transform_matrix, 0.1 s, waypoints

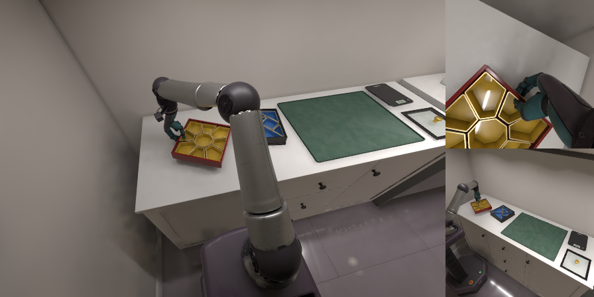R 592 181 68, -19 -58 -79, 26 75 -61, 15, tips 20 47 119, 24 78 126, 6 76 126, -10 40 66, -21 39 60. Base. Camera 19 137 651, 61 -15 -77, -23 -97 0
matrix: -0.945 0.262 -0.194 0.592 0.326 0.746 -0.581 0.181 -0.008 -0.613 -0.790 0.068; gripper: 0.015; thumb: 0.020 0.047 0.119; index: 0.024 0.078 0.126; middle: 0.006 0.076 0.126; ring: -0.010 0.040 0.066; little: -0.021 0.039 0.060
base: 0.000 0.000 0.000

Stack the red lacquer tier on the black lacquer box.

matrix: -0.945 0.253 -0.205 0.592 0.326 0.730 -0.601 0.181 -0.003 -0.635 -0.772 0.095; gripper: 0.000; thumb: 0.022 0.076 0.097; index: 0.023 0.057 0.122; middle: 0.006 0.060 0.122; little: -0.021 0.039 0.059
